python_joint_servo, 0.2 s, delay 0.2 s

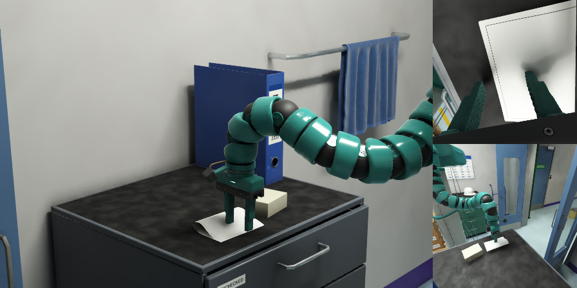R joints 31 10 -30 23 -61 -40 -77, 625 -261 1026, 2 -2 -100, 70 -71 3, 51. Torso joints 876. Camera 700 1341 1652, -1 -97 -26, -100 2 -1
arm.servo_j([0.549, 0.180, -0.526, 0.395, -1.067, -0.694, -1.338])
arm.gripper.move(0.051)
torso.move(0.876)

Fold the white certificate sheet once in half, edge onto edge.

arm.servo_j([0.651, 0.193, -0.547, 0.360, -1.028, -0.694, -1.281])
arm.gripper.move(0.014)
